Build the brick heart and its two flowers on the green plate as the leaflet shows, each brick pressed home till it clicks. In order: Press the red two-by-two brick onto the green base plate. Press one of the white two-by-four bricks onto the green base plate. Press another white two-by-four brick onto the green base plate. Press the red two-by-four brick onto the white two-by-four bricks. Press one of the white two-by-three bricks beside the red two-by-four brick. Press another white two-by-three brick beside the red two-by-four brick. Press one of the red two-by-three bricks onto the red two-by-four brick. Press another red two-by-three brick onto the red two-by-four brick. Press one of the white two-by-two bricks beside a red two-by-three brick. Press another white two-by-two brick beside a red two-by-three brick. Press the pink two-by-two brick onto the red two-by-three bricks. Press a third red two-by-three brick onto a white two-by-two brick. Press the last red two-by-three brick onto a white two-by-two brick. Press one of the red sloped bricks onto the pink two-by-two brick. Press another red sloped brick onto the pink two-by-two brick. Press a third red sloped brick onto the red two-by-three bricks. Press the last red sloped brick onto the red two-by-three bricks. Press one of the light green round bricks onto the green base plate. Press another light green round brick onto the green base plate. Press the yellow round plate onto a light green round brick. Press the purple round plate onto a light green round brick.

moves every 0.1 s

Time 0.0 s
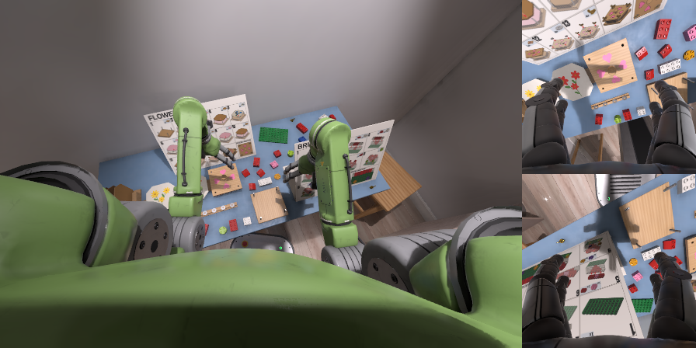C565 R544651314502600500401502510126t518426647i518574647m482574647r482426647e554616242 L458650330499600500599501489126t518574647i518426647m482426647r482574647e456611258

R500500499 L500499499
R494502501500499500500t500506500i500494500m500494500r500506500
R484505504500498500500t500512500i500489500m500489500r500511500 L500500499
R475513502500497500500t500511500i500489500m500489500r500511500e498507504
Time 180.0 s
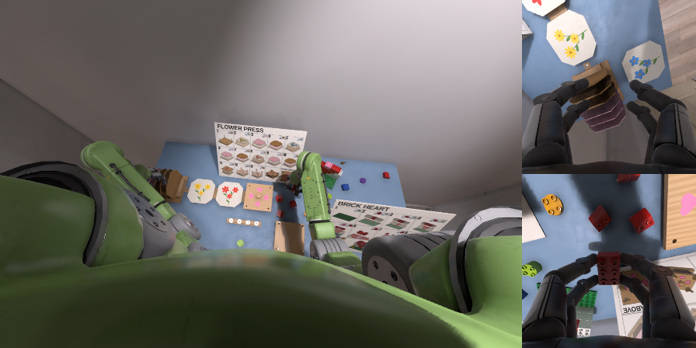C565 R547702327502600501404502528027t518479646i518521646m482521646r482478646e554641248 L391670311501600500446501416058t519537646i518463647m482463647r482537646e447626260

R524465524500469499500
R528471529499469499500
R531477532499469500500
R533483534500469500500
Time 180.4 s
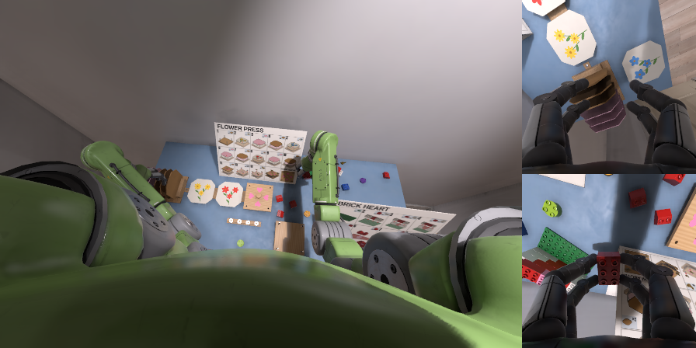C565 R556690336502600502401502487027t518479646i518521646m482521646r482478646e555636261 L391670311501600500446500416058t519537646i518463647m482463647r482537646e447626260

R534489534500469499500
R535494534500469499500
R532500532501470500500
R528505530501472500500
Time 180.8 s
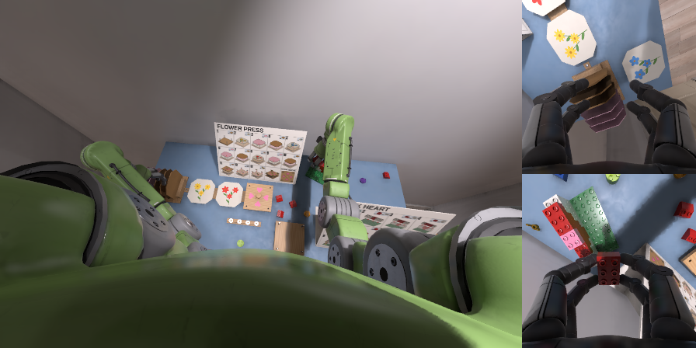C565 R573686352500600502421501439027t518479646i518521646m482521646r482478646e561630277 L391670311501600500446501416058t519537646i518463647m482463647r482537646e447626259

R522511524501477499500
R516516517501481499500
R509520509501485500500
R504521504502489500500
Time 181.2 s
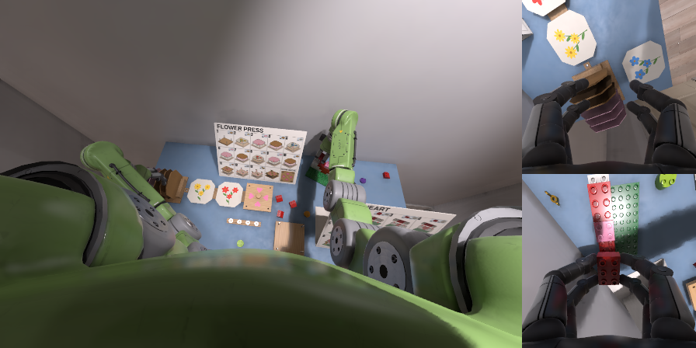C565 R580692360500600501441501420027t518479646i518521646m482521646r482478646e565626286 L391670311501600500446500416058t519537646i518463647m482463647r482537646e447626259

R502521500502494499500
R501519499501498499500
R499511499
hold
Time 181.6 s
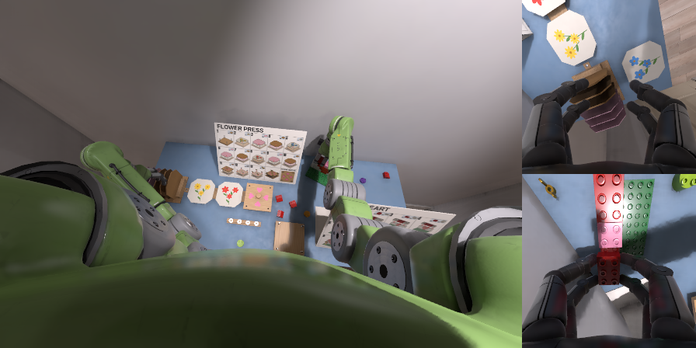C565 R581700361500600502447502415027t518479646i518521646m482521646r482478646e565627287 L391670311501600500446500416058t519537646i518463647m482463647r482537646e447626259

R500500499
hold
Rt500511496i500485495m500486495r500516495
R502500496500499500500t500519492i500474488m500475489r500527488
R504501493500498500500t500525489i500466483m500467484r500534483
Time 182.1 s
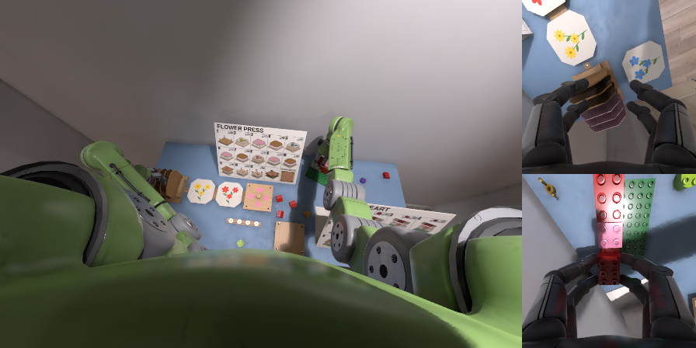C565 R581701360500600502447502415026t518479646i518521646m482521646r482479646e565627286 L391670311501600500446500416058t519537646i518463647m482463647r482537646e447626259

R504502494r500534483
R503502496t500524489i500466483m500467484
hold
hold
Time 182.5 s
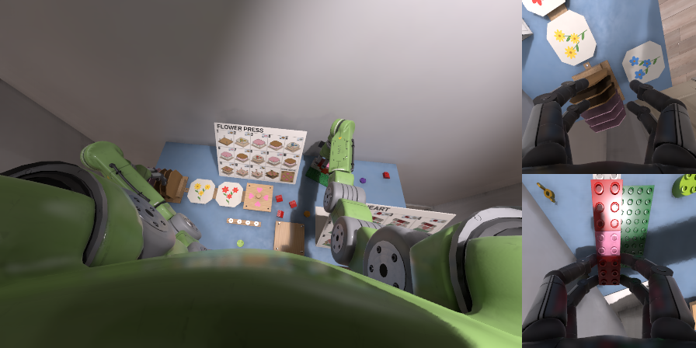C565 R582702359500600502449502414025t518480646i518521646m482521646r482479645e565628285 L391670311501600500446500416058t519537646i518463647m482463647r482537646e447626259

R500501499
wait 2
R501501499
hold
R502501499
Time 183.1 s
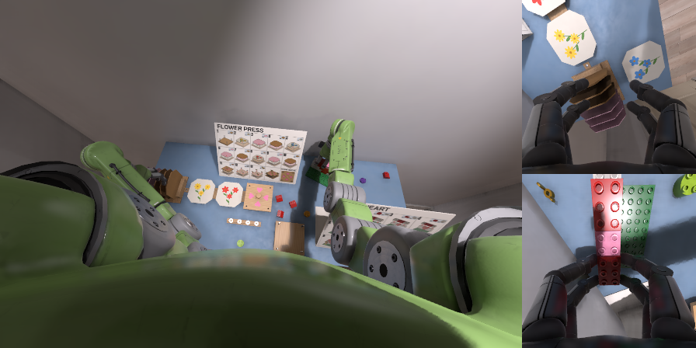C565 R582702359500600502448502414025t518480646i518521646m482521646r482480645e565628285 L391670311501600500446500416058t519537646i518463647m482463647r482537646e447626260

hold
R501501498
R501501498
R500501499
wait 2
R500502499
R500503499
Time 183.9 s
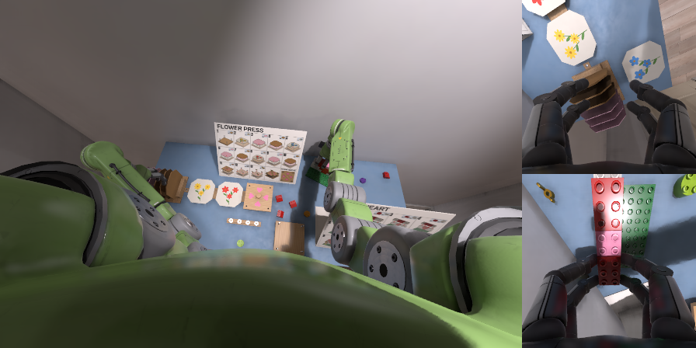C565 R583702359500600502448502414025t518480646i518521646m482521646r482480645e565628286 L391670311501600500446500416058t519537646i518463647m482463647r482537646e447626260

R500504498
R501507498
R501510498
R500512498
